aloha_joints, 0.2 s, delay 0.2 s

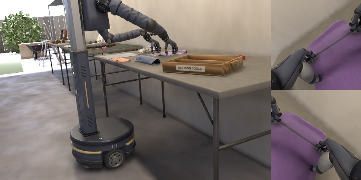R joints 53 28 -73 78 31 -54 55, 635 -118 815, 1 5 -100, 100 8 1, 55, tips 15 12 124, 21 81 126, 4 83 125, -12 79 122, -27 81 110. L joints 32 11 -40 81 5 -70 45, 618 82 815, 2 -5 -100, -100 -8 -2, 54, tips 14 -12 124, 21 -81 125, 4 -82 125, -13 -79 122, -27 -81 109. Torso joints 736. Base. Camera -622 -1959 1086, 43 87 -25, 89 -46 -8
[0.564, 0.196, -0.696, 1.417, 0.085, -1.219, 0.777, 0.56, 0.014, -0.012, 0.124, 0.021, -0.081, 0.125, 0.004, -0.082, 0.125, -0.013, -0.079, 0.122, -0.027, -0.081, 0.109, 0.931, 0.495, -1.279, 1.367, 0.538, -0.945, 0.961, 0.57, 0.015, 0.012, 0.124, 0.021, 0.081, 0.126, 0.004, 0.083, 0.125, -0.012, 0.079, 0.122, -0.027, 0.081, 0.110, 0.736, 0.000, 0.000, 0.000]

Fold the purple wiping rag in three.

[0.560, 0.196, -0.698, 1.410, 0.081, -1.209, 0.780, 0.22, 0.016, -0.035, 0.121, 0.021, -0.068, 0.124, 0.004, -0.072, 0.125, -0.013, -0.071, 0.122, -0.027, -0.074, 0.109, 0.925, 0.494, -1.281, 1.362, 0.529, -0.936, 0.965, 0.22, 0.017, 0.035, 0.121, 0.021, 0.067, 0.124, 0.004, 0.072, 0.125, -0.012, 0.071, 0.122, -0.027, 0.073, 0.109, 0.736, 0.000, 0.000, 0.000]
